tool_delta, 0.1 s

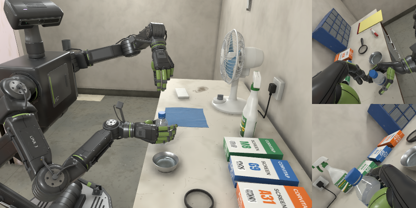R 51 464 821, 81 7 58, 58 -6 -81, 58, tips 16 10 124, 21 86 126, 4 81 125, -12 83 122, -28 87 109. L 13 325 886, 1 100 -1, -24 1 97, 50, tips 16 -14 125, 23 -79 126, 6 -79 125, -10 -41 63, -22 -39 56. Camera 540, 0 42 91, 100 -1 0

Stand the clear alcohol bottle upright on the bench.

R513501471500500500530t499484500i500513498m500518500r500516499l500509497 L499519491499501498500t499500500i500500500m500500500r500500502l500499501
